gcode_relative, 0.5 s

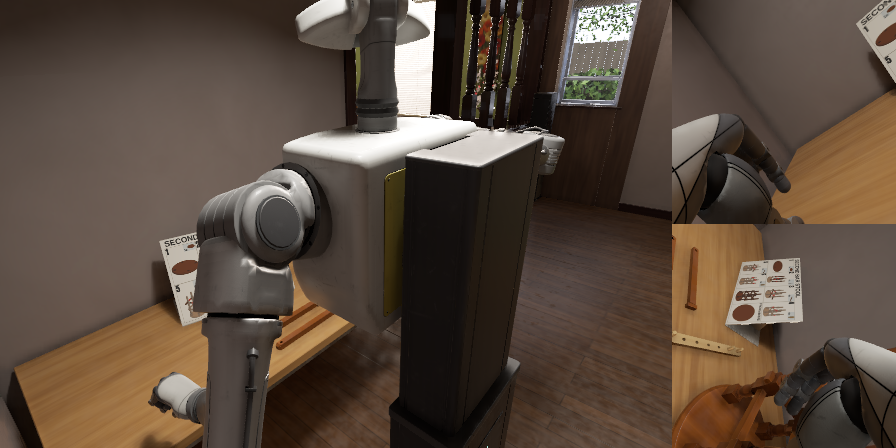R 453 -666 1000, 30 -29 -91, 68 73 0, 44, tips 14 20 134, 24 81 136, 7 81 135, -11 82 131. L 423 285 703, 56 15 -82, -79 -21 -58, 13, tips 15 -30 134, 17 -72 135, 7 -47 80, -11 -43 71. Base. Camera -326 483 1411, 65 -66 -39, -73 -69 -4

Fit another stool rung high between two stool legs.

T1 G91 G1 X9.1 Y-9.2 Z-0.7 A0.0 B0.0 C0.0 S44.3
